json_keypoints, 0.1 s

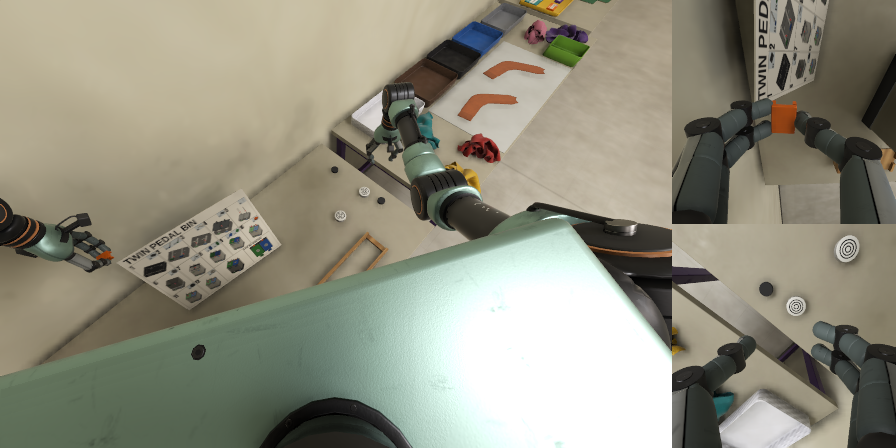R 607 -332 275, -3 1 -100, 24 97 0, 51, tips 0 -35 145, 12 34 146, -12 33 146. L 432 515 366, 0 0 -100, -90 -43 0, 17, tips 0 17 145, 12 -17 146, -12 -17 146. Base. Camera 113 -15 922, 40 -12 -91, -27 -96 0
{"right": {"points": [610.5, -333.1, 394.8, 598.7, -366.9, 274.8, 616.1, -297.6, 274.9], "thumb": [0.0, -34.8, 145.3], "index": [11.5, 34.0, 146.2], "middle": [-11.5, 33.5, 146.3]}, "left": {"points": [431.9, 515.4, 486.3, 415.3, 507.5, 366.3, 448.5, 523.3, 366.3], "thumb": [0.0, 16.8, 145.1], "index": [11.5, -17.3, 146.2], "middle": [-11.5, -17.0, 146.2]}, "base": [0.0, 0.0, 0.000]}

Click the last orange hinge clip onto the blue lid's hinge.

{"right": {"points": [606.7, -341.1, 388.9, 595.2, -375.2, 269.0, 613.2, -305.9, 268.9], "thumb": [0.0, -34.8, 145.4], "index": [11.5, 34.4, 146.3], "middle": [-11.5, 33.8, 146.4]}, "left": {"points": [433.6, 512.2, 486.9, 422.8, 509.1, 367.0, 444.0, 515.2, 366.9], "thumb": [0.0, 1.2, 138.0], "index": [11.5, -3.7, 141.3], "middle": [-11.5, -2.3, 140.5]}, "base": [0.1, 0.0, 0.000]}
